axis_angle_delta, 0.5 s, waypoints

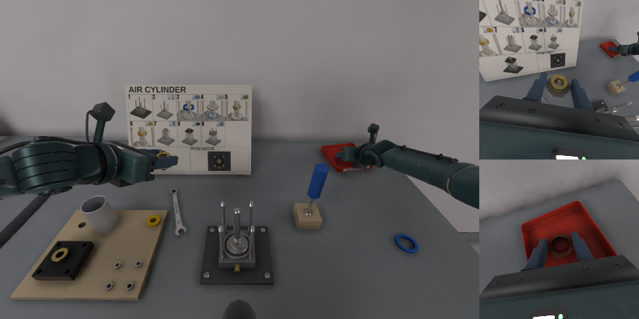R 741 -400 26, 79 -5 -62, -6 -100 0, 47. L 491 173 209, 77 -40 -50, -46 -89 0, 47. Base. Head 0 38. Camera 116 0 495, 79 0 -62, 0 -100 0

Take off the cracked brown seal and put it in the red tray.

right position: 0.0 0.0 1.0; gripper: 6.0
left position: -0.1 -0.1 0.0; rotation: -0.02 -0.11 -0.99 0.4; gripper: 3.7
base: 0.0 0.0 0.0
head: 0.1 -0.1
